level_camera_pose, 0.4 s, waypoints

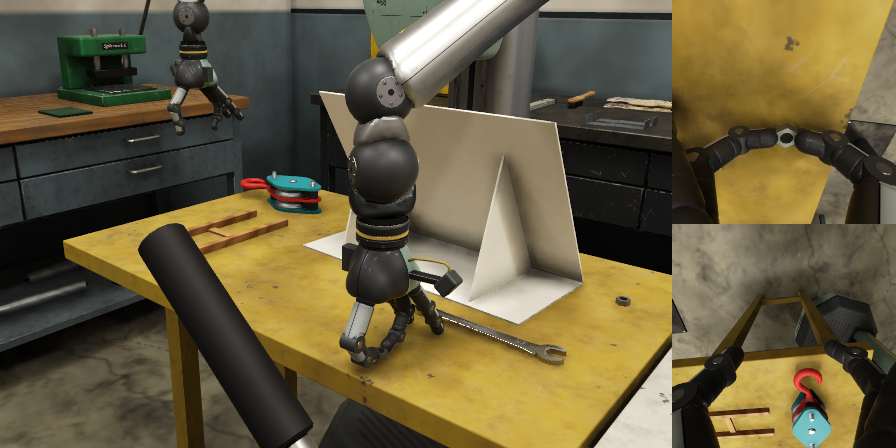R -308 261 1459, 0 100 0, 68 0 73, 72, tips 0 -46 145, 23 103 129, 0 44 147, -23 102 129. L 56 401 694, 2 100 1, -62 2 -78, 13, tips 0 18 129, 23 -95 136, 0 -13 130, -23 -96 135. Base. Camera 1263, 0 32 95, 100 0 0
R423565615500600500568500573072t500500500i500500500m500500500r500500500 L514600424502600501438502422013t500500500i500500500m500500500r500500500 B500500500

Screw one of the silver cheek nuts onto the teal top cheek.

L514599423501600500438500422000t500497498i500509505m500504498r500504503
